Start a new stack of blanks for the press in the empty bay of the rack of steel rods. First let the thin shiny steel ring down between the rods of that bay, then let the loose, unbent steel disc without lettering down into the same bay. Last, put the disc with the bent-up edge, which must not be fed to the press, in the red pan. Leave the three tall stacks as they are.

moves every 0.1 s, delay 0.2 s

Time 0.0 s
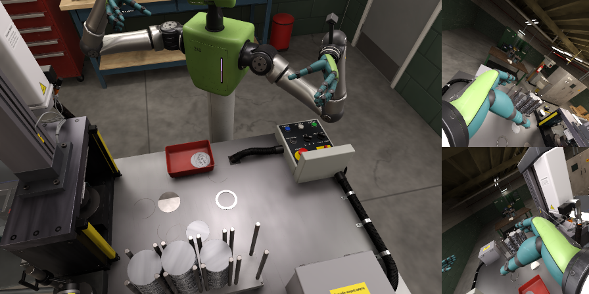C551 R431604467577533445449479416096t515488623i521606624m504606625r487607622l472604602e357664523 L558628407416528454455509589096t515512623i521394624m504394625r487393622l472396602e611699458

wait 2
Li501500500r500511501l500502501
Li502500500m501500500r500542494l502524507
Li502500500m502500500r502563467l506554496
Lr503549448l507560468
Ll505537455
Ll501510466
hold
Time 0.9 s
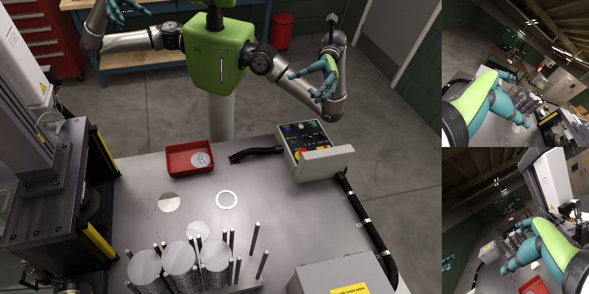C551 R431604467577533445449479416096t515488623i521606624m504606625r487607622l472604602e357664523 L558628407416528454455509589096t515512623i523395624m506394625r490460579l478459585e611699458

Lr500500498l500498495
Lr500499496l501499497
L499501498
L497503496501500500500r500500498l500500499
L495506494503501499500r500500499e498500497
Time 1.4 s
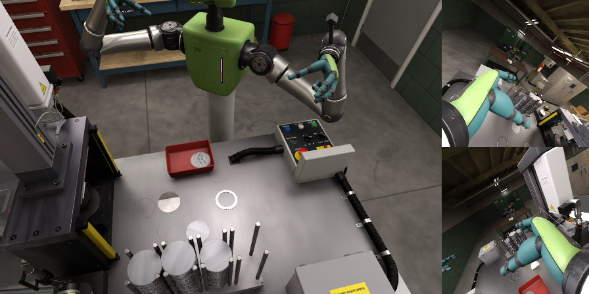C551 R431604467577533445449479416096t515488623i521606624m504606625r487607622l472604602e357664523 L558628407416528454455509589096t515512623i523394624m506394625r490460567l479461560e611699458

L493508491503501499500e497501495
L491510489504501499500e496501495
L489513487505501498500e496501495
L487515485505501497500e495501494
L485517484506502497500e495501493
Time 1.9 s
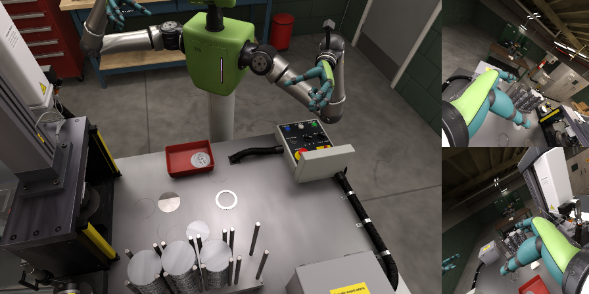C551 R431604467577533445449479416096t515488623i521606624m504606625r487607622l472604602e357664523 L554633402415533458457504590096t515512623i523394624m506394625r490460566l479461560e610699456

L482519483507502497500e494501492
L480522482507502496500e493501491
L477525482507502495500e492501491
L475527482507502495500e492501490
L473529482508502494500e491500490
